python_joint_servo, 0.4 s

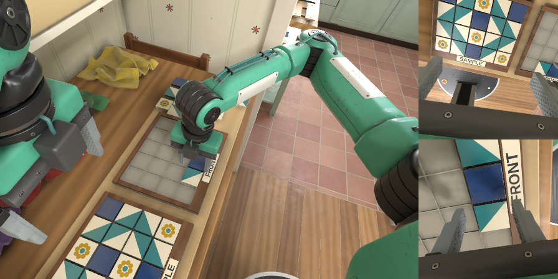R joints 87 67 -86 123 90 -92 150, 471 -320 904, -1 0 -100, -100 8 1, 57. L joints 102 1 -68 71 95 -115 74, 577 -82 1154, 0 0 -100, 0 -100 0, 110. Torso joints 556. Base. Camera 399 15 1435, 8 -62 -78, -96 -25 9
right.servo_j([1.511, 1.173, -1.505, 2.141, 1.563, -1.601, 2.623])
right.gripper.move(0.057)
left.servo_j([1.786, 0.013, -1.188, 1.240, 1.660, -2.001, 1.288])
left.gripper.move(0.110)
torso.move(0.556)
base.move(0.000, 0.000, 0.000)

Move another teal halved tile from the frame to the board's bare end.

right.servo_j([1.488, 1.118, -1.509, 2.150, 1.541, -1.584, 2.684])
left.servo_j([1.786, 0.012, -1.187, 1.240, 1.660, -2.001, 1.289])
